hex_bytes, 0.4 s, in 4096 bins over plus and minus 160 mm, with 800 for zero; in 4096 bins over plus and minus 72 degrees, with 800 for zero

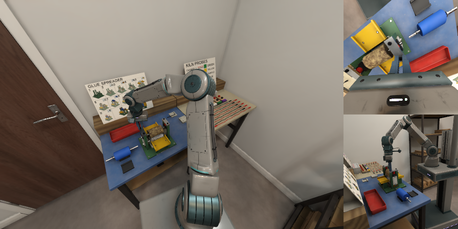R -200 551 499, -1 100 0, -100 -1 -9, 9. Base. Camera 1543, 0 66 75, 100 0 0

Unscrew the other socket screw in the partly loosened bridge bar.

8008008008037FCDA8C90800800800
